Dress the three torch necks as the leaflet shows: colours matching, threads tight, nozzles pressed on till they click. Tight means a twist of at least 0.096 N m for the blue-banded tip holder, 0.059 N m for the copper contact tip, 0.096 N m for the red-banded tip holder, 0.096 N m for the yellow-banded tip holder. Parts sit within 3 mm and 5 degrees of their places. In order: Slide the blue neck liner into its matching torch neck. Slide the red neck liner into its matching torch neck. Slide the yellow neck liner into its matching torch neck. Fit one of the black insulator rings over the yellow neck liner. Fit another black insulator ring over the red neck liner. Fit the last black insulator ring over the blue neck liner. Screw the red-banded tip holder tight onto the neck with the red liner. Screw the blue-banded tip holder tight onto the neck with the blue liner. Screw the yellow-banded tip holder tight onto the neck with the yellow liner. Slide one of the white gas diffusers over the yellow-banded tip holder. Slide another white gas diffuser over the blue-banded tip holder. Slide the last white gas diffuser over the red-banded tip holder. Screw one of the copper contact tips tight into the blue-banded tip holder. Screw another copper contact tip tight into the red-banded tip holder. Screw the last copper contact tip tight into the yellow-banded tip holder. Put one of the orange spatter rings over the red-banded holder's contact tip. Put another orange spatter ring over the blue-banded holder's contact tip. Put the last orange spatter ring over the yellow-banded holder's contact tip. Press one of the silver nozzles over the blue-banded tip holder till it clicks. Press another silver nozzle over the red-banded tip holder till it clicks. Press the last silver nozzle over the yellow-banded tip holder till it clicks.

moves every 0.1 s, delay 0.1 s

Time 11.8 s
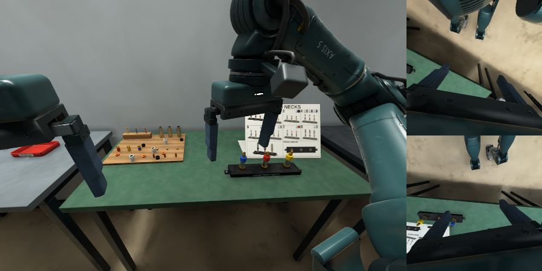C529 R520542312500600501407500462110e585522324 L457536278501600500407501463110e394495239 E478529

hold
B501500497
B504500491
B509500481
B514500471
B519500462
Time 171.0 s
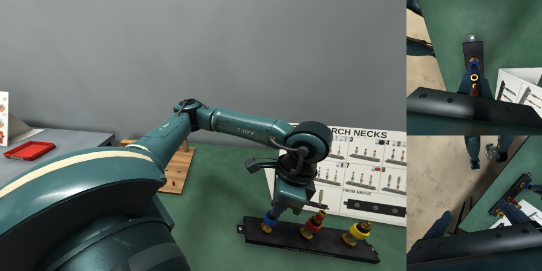C531 R584540240501600500435500576110e617521182 L550591307500600500542500591015e491545353 E550532

hold
hold
hold
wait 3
L500500501500476500500
L500498501500456500500
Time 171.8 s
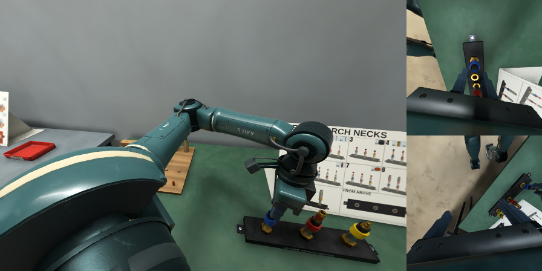C531 R584540240501600500435500576110e617521182 L550591306500600500543500590030e491545353 E550532

L499488501500458500500
L495478502500471499500
L480479509500478499500
L462487518500480500500
L451496524500480501500
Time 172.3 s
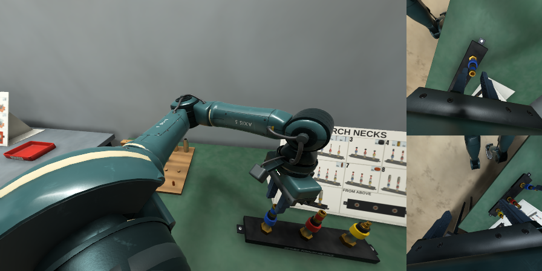C531 R584540240501600500435500576110e617521183 L544584309501600500480500598030e482542355 E550532

L449502524499480500500e435500504
L448505524499480500500
L448505524500480501500
L448505525500480501500
L448505525500480500500
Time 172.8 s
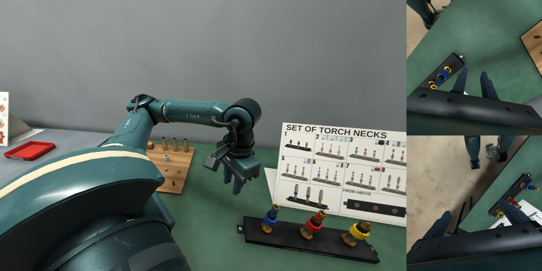C531 R584541240501600500435500576110e617521182 L517585322500600500446500584030e446543353 E550532

L449505525500481500500
L449505525500481501500
L449505525500480501500
L449506525500480501500e447500453
L449505525500480500500e454503451
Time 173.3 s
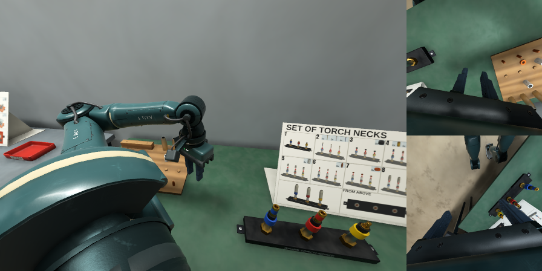C531 R584541240501600500435500576110e617521182 L493587334500600500422500563030e418543337 E550532

L449505525500480500500
L449505526500479500500
L448506526500480501500
L449505526500480501500e483502465
L449505526500480501500
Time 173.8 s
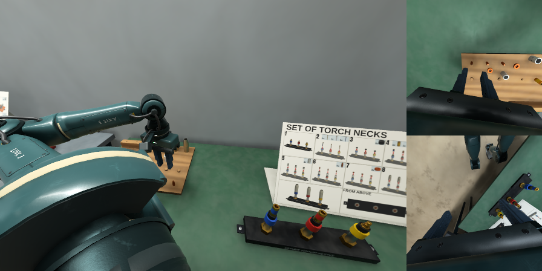C531 R584540240501600500435500576110e617521182 L462590349500600500404501527030e397543308 E550532

L449506526500480501500
L448506526501480501500
L448505526501480500500e495502484
L448505526500480500500
L449505526500480501500
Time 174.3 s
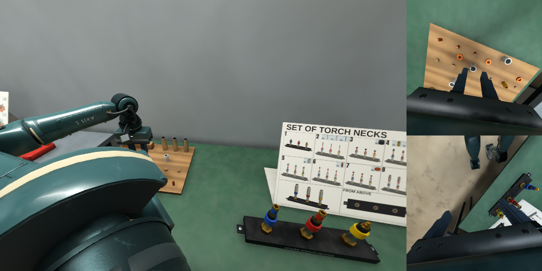C531 R584540240501600500435500576110e617521183 L438592360500600500400500494030e394543299 E550532

L448506526500480501500e500500501
L449507526501480501500e501502504
L451511525501480501500e502503508
L462520520500480501500
L475527514500481500500
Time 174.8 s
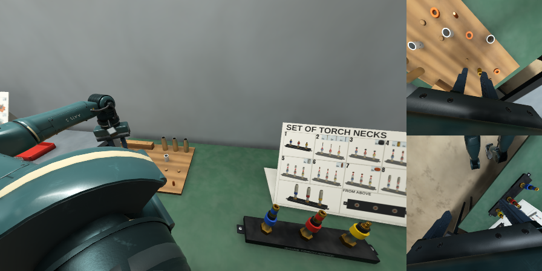C531 R584541240501600500435500576110e617521182 L411596373500600500409500459030e395544299 E550532

L488525508501488500500
L497518503
L501509501
hold
L501501500
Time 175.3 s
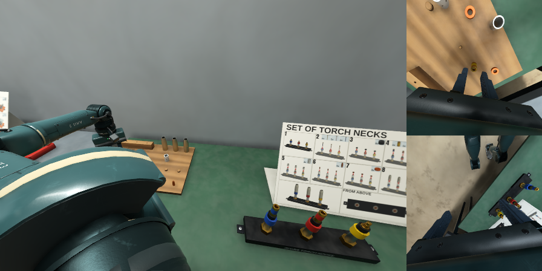C531 R584540240501600500435500576110e617521182 L404607377500600500418500443030e395545302 E550532

hold
hold
hold
hold
L500507500
L500514500
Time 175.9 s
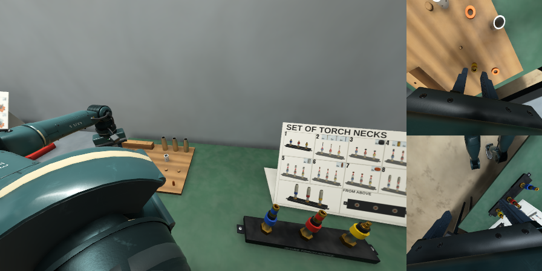C531 R584540240501600500435500576110e617521182 L404607377500600500418500443030e395545302 E550532

L501516500
L501514500
L500511500e500504500
Re499499499 L500507500e501505500
L500503500
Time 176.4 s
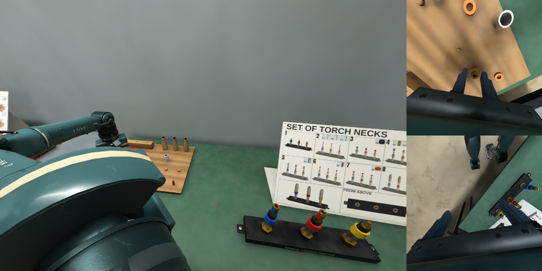C531 R584540240501600500435500576110e617520183 L404613377500600500418500443030e396546303 E550532

hold
hold
hold
L500500500500500500477
hold
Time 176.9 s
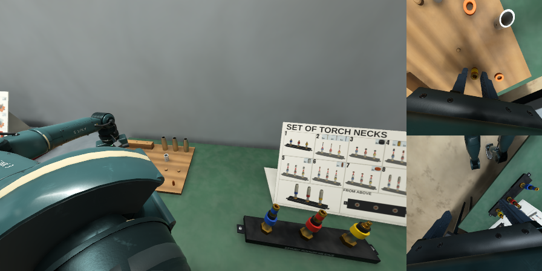C531 R584540240501600500435500576110e617520182 L404614377500600500418500443029e396547303 E550532

hold
hold
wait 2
L500496500
L499489500
L499482500
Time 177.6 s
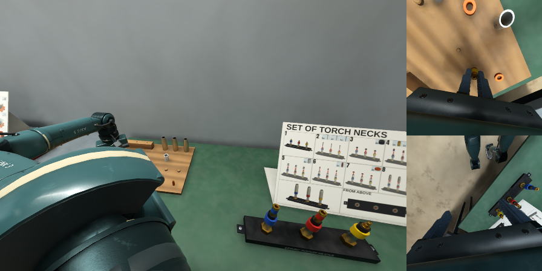C531 R584540240501600500435500576110e617520182 L404614377500600500418500443015e396547303 E550532

L500477500
L501478500
L500484500
L500491500e499500500
Le501502500
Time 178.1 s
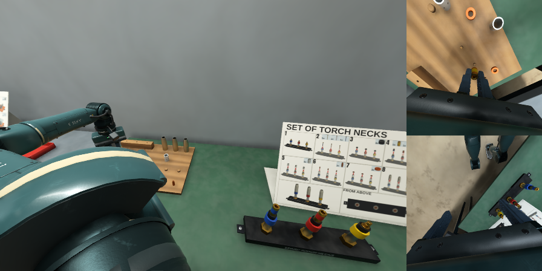C531 R584540240501600500435500576110e617520182 L404604377500600500418500443015e395544302 E550532

hold
hold
hold
L511498496500492500500
L524497491500484500500
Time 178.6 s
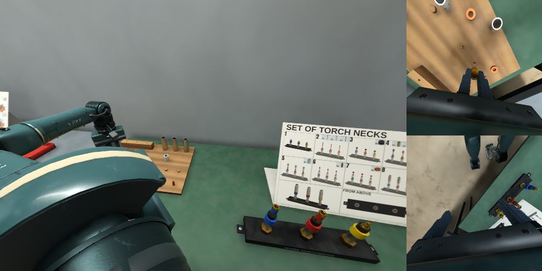C531 R584540240501600500435500576110e617520182 L406603376500600500420500440015e395545301 E550532

L538495487500481500500e498500495
L547494484500481500500e499501498
L551493482500481500500e499501501
L552493481500481499500
L554493481499480499500
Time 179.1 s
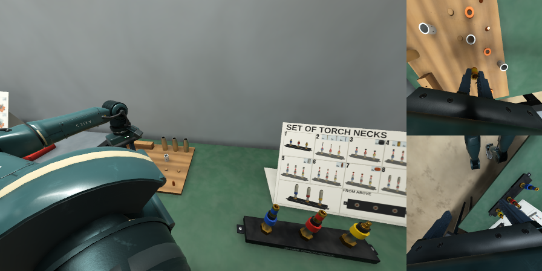C531 R584540240501600500435500576110e617520182 L426601369499600501442500418015e395545300 E550532

L554493481499480499500
L553493481500481499500e506501517
L552493481500481499500e509504522
L553493482500480500500
L553493482499480500500
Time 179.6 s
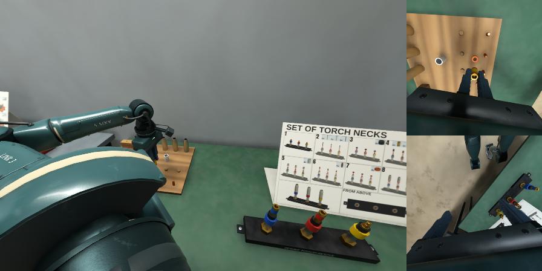C531 R584540240501600500435500576110e617520182 L454597360500600500474500403015e398544308 E550532

L552493481499481499500
L553493481500481499500
L553493480500480500500
L552493481500480500500
L552493481500480499500
